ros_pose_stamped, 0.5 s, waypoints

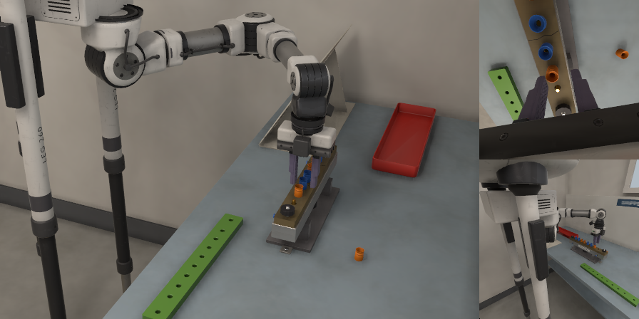R 684 -15 145, 2 1 -100, 100 -2 2, 33. Base. Camera 919 -1130 797, -28 83 -47, 94 34 3
pose: {position: {x: 0.6837, y: -0.0149, z: 0.1449}, orientation: {x: 0.713, y: 0.701, z: 0.011, w: 0.001}}
gripper: {position: 0.0328}
base: {forward: 0.0000, left: 0.0000, turn_left: 0.000}

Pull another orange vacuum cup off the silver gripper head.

pose: {position: {x: 0.6739, y: -0.0128, z: 0.1186}, orientation: {x: 0.713, y: 0.701, z: 0.007, w: -0.001}}
base: {forward: -0.0001, left: 0.0001, turn_left: 0.000}
